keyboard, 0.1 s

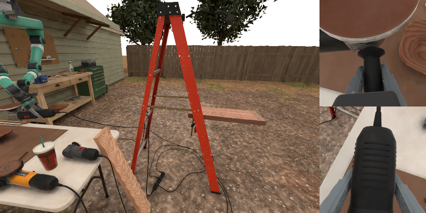R -902 462 938, 48 87 13, 20 4 -98, 64. L -1098 459 976, 12 86 -50, -98 3 -20, 29. Base. Camera 1369, 0 37 93, 100 -1 0

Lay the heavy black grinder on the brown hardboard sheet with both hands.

R> f2 x10 L> f2 x28
